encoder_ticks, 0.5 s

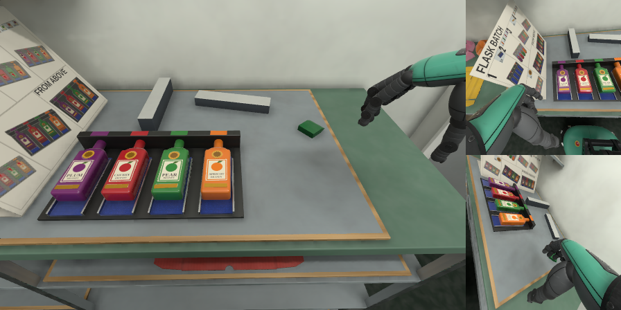R joints 100 92 -65 130 106 -71 3, 398 -249 195, 2 2 -100, 78 63 3, 86, tips 16 -4 125, 21 97 125, 4 97 126, -13 97 122, -27 95 107. L joints 89 121 -54 127 -63 83 -136, 307 386 213, -15 -47 -87, -88 -35 33, 59, tips 15 3 125, 15 -96 126, 6 -44 74, -10 -40 66, -21 -39 59. Torso joints 212. Base. Head -1 35. Camera 158 -2 393, 71 -2 -70, -2 -100 0
3189,3089,1306,3531,3250,1242,2080,86,16,-4,125,21,97,125,4,97,126,-13,97,122,-27,95,107,3064,3429,1439,3491,1328,2991,496,59,15,3,125,15,-96,126,6,-44,74,-10,-40,66,-21,-39,59,212,0,0,2048,2035,2451

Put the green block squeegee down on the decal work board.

3212,3152,1341,3576,3312,1213,2077,86,15,-5,124,21,97,125,4,97,126,-13,97,122,-28,97,106,3064,3429,1439,3491,1327,2990,497,59,15,3,125,15,-97,126,6,-44,74,-10,-40,66,-21,-39,59,212,0,0,2048,2036,2451
